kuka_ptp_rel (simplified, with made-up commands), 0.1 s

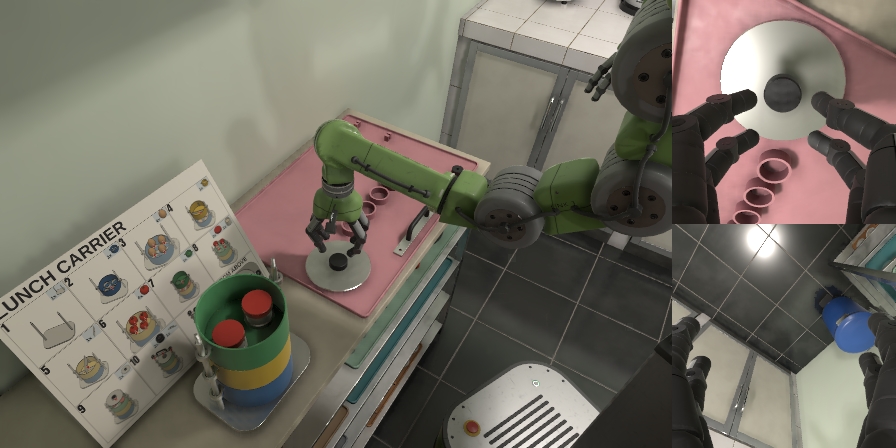R joints 32 -25 78 57 124 143 27, 410 -398 200, 0 0 -100, 42 91 0, 126, tips 18 -74 147, 18 74 147, -18 74 147, -18 -74 147. L joints 27 -10 49 57 139 119 -21, 446 385 75, -1 0 -100, 68 73 -1, 42, tips 18 29 147, 18 -29 147, -18 -29 147, -18 29 147. Torso joints 838. Base. Camera -148 760 859, 59 -37 -72, -53 -85 0

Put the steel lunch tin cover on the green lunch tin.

R: PTP_REL {A1 -0.03, A2 0.06, A3 -0.03, A4 -0.04, A5 -0.01, A6 0.00, A7 0.03}
L: PTP_REL {A1 -0.01, A2 0.07, A3 -0.03, A4 -0.07, A5 0.01, A6 -0.03, A7 0.02}
L: GRIP(42.1)
